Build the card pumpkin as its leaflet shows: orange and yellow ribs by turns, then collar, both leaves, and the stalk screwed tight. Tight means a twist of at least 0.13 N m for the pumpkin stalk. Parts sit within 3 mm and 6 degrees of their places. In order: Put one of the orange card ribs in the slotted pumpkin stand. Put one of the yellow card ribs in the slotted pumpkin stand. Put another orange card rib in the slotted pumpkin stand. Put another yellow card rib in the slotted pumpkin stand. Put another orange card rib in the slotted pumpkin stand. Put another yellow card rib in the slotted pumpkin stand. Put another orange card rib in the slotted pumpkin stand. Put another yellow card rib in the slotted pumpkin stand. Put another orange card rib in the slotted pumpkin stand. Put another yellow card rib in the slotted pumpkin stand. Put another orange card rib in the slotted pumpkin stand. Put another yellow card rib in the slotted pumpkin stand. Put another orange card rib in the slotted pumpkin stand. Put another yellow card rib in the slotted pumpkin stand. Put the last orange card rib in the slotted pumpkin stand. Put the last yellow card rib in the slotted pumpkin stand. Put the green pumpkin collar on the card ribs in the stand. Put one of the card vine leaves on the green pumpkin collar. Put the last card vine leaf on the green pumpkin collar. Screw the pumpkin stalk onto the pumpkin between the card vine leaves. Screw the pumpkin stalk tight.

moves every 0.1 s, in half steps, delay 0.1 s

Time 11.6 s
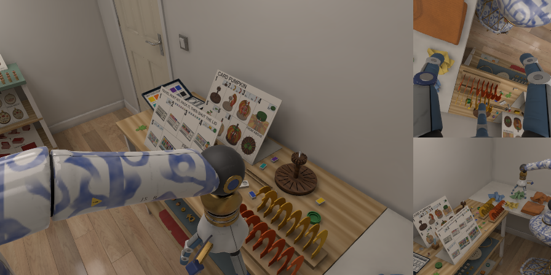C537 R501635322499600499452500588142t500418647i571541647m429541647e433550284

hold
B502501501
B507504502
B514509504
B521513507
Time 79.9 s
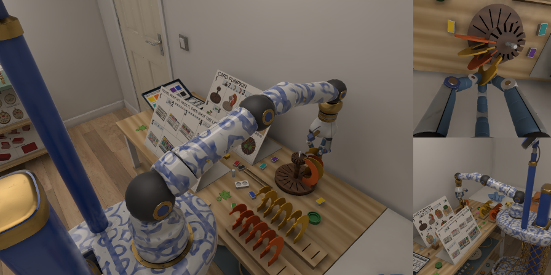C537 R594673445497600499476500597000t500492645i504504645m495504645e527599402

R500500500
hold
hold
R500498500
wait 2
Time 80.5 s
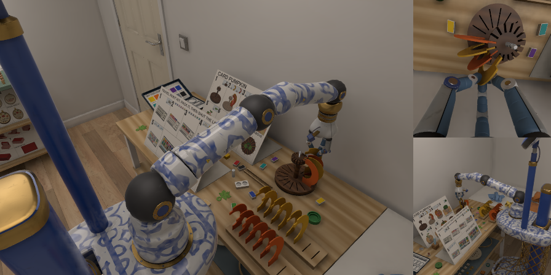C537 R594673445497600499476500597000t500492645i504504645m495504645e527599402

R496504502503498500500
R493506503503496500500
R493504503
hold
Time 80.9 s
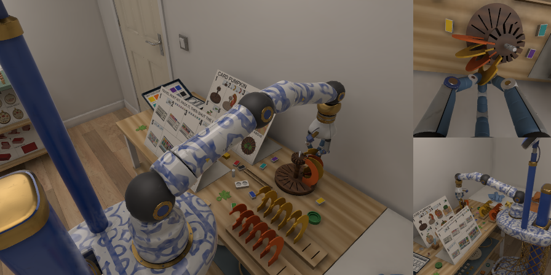C537 R593673445497600500475499597000t500492645i504504645m495504645e526598402

hold
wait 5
R503500500503498500500
hold
R500498500500500500500
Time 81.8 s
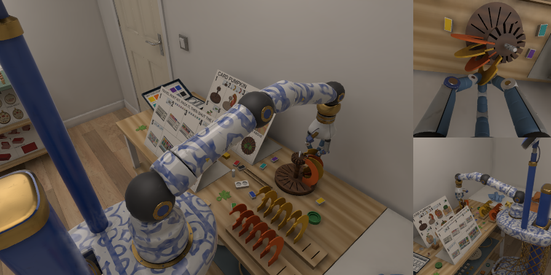C537 R593674446498600501474498597000t500492645i504504645m495504645e526597402

hold
hold
hold
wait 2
R501500498499500502500
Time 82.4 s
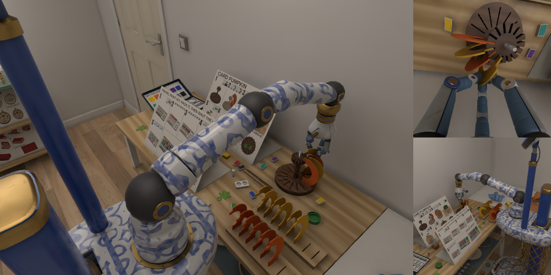C537 R593674446498600501474498597000t500492645i504504645m495504645e526597402

hold
R500502497499500502500
hold
hold
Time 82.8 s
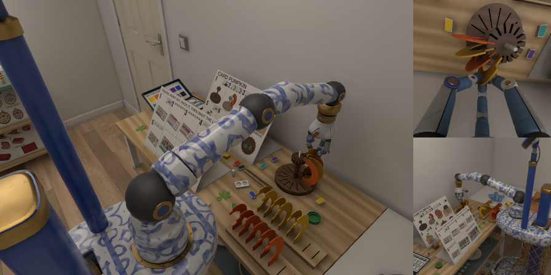C537 R593674445497600500474499597000t500492645i504504645m495504645e527599402

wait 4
R500500503500500497500
hold
R499498502500502497500
hold
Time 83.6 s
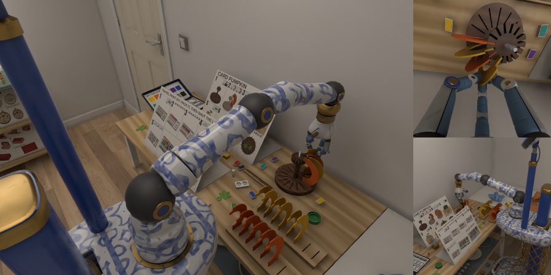C537 R593674446498600500474499597000t500492645i504504645m495504645e526598402

hold
hold
R500500500
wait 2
R500502500
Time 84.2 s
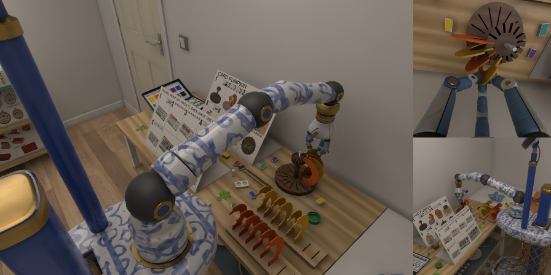C537 R593674446498600500475500597000t500492645i504504645m495504645e526597403

R502504501501498498500
hold
R499502502
R499504502
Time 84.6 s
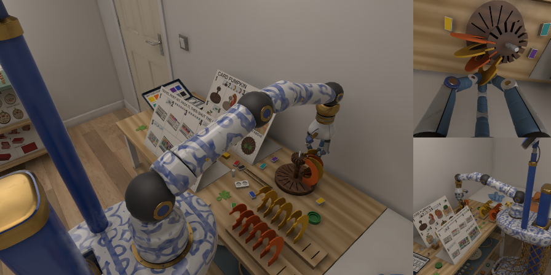C537 R593675446499600500474499597000t500492645i504504645m495504645e526597403

R500504500
R501506498
R501510498
hold
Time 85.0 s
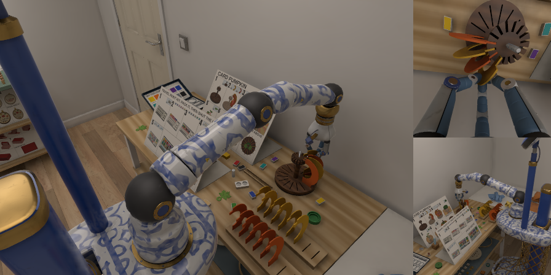C537 R593676446499600500474499597000t500492645i504504645m495504645e526598403

hold
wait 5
R499500502t500515491i482489486m518489487
R499500504t500499500i499500500m501500500
Ri501500500m499500500
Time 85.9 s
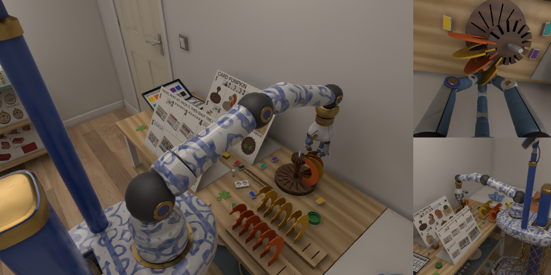C537 R593676446499600500474499597000t500491645i504504645m495504645e526598403

Rt500499500i501501500m499501500
Rt500500499i501501499m499501499
Rt500499499i501501499m498501499
Rt500498499i501501499
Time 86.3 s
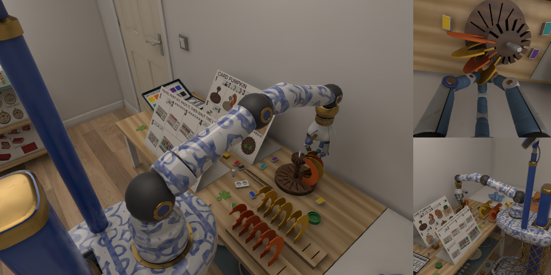C537 R593677446499600500474499597004t500488646i507505646m492505645e526599403

Ri501501500
R500498500
hold
Ri503501501m499501501
Rt500500501i504502501m498501501
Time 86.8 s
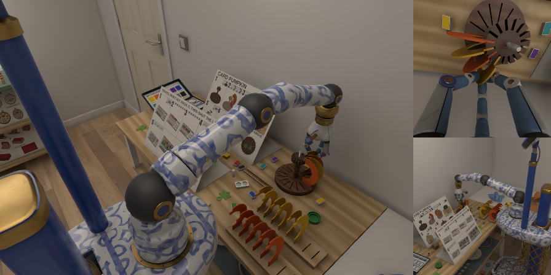C537 R593676447499600500474499597007t500486645i508506645m491506645e526599403

Rm497501502
Rt500499501i503501501m497501501
hold
hold
Ri501500500
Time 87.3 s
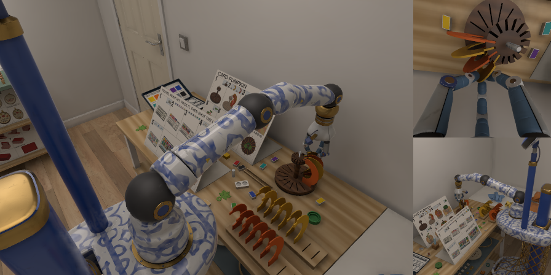C537 R593676446499600500474499597013t500485646i512507647m488507646e526599403

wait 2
R500496500
R500490500
R500476500
R498460499
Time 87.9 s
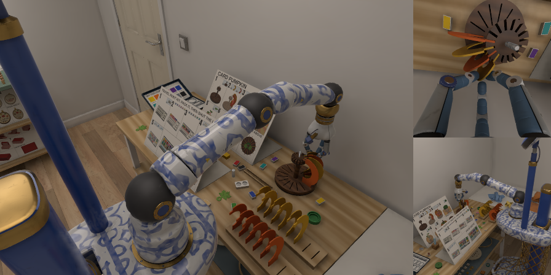C537 R593675447499600500474499597013t500485646i513507647m487507646e526598403

R497442498
R494432491e490468497
R481450464499496502500e471428492
R465474435499492502500e458394480
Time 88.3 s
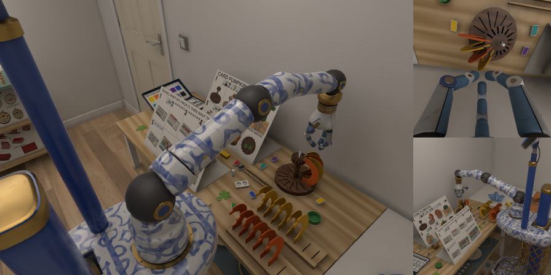C537 R592663445499600500474499596013t500485646i513507647m487507646e524592402

R453488419500490500500e455392467
R448496415500488500500e455408463
R444498413499488502500
R443498412497488500500
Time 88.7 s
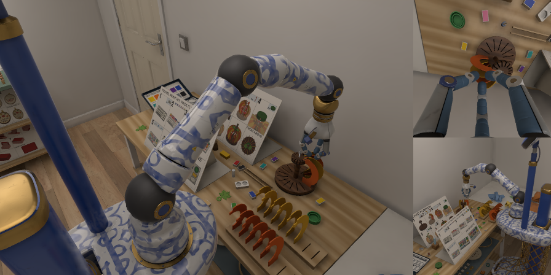C537 R582660427499600501466499594013t500485646i513507647m487507646e515570395

R446498411497490500500
R448498411497490500500
R447502413499488502500
R446504414499488502500
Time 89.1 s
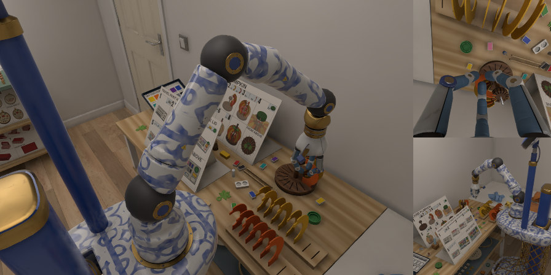C537 R570660407500600501458499591013t500485646i513507647m487507646e506555385

R447502417497490500500
R450500419497490500500
R450498419499488502500
R449496416499488502500
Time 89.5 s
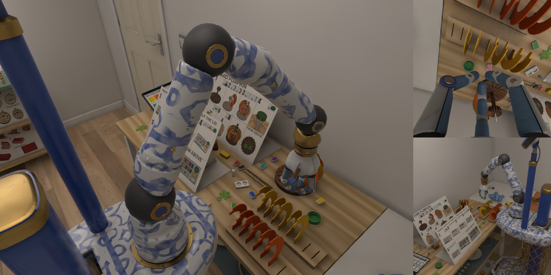C537 R559661389500600501451500587013t500485646i513507647m487507646e499547374

R449496416499490502500
R448498418499490502500
R452500423499490502500
R457504430497490500500
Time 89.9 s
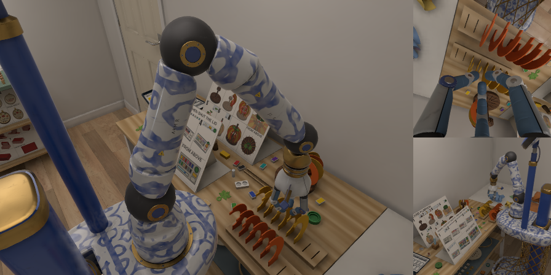C537 R547660371500600501444499583013t500485646i513507647m487507646e491541364

R470518446497492500500
R481532464499496502500
R492534480
R499528492
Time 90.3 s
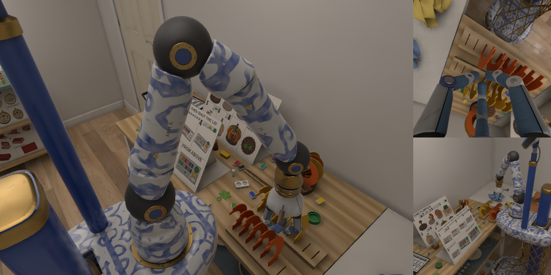C537 R541665360500600500440500580013t500485646i513507647m487507646e489539360

R500514500
hold
R500500500e497502508
Re497502508
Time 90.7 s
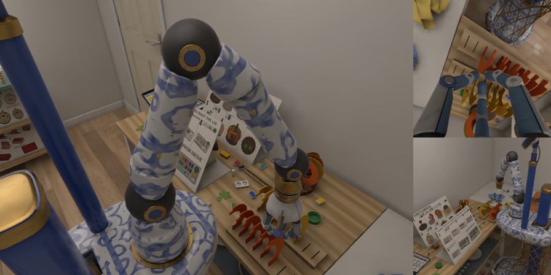C537 R541668360500600500440500580013t500485646i513507647m487507646e492541360

hold
hold
hold
R500514503501498498500t500497500i502501500m497502500
R501528508
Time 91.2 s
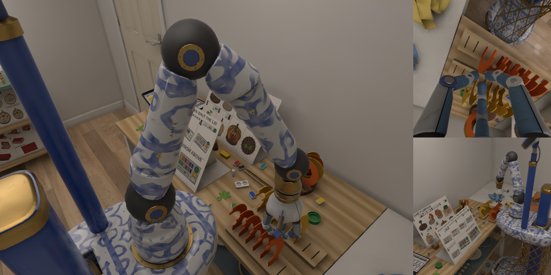C537 R541668360500600500439500580013t500485646i513507647m487507646e492541361

R503532507
R502532504
R500528500
R500520500
